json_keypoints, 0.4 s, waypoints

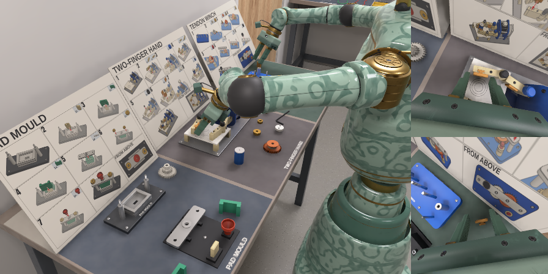R 625 -401 845, 30 39 -87, 79 -61 0, 44. L 566 229 860, 50 9 -86, 17 -99 0, 43. Base. Camera 67 1092 1539, 40 -71 -58, -87 -49 0
{"right": {"points": [588.7, -447.7, 949.5, 599.8, -381.4, 845.2, 649.9, -420.4, 845.1]}, "left": {"points": [506.5, 218.9, 964.2, 571.3, 197.9, 860.4, 560.8, 260.4, 860.6]}, "base": [0.0, 0.0, 0.000]}

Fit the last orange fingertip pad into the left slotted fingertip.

{"right": {"points": [589.0, -448.6, 926.7, 599.6, -381.7, 822.6, 649.9, -420.5, 822.3]}, "left": {"points": [506.7, 219.5, 972.3, 571.2, 198.2, 868.4, 560.7, 261.1, 868.5]}, "base": [0.0, -0.1, 0.000]}
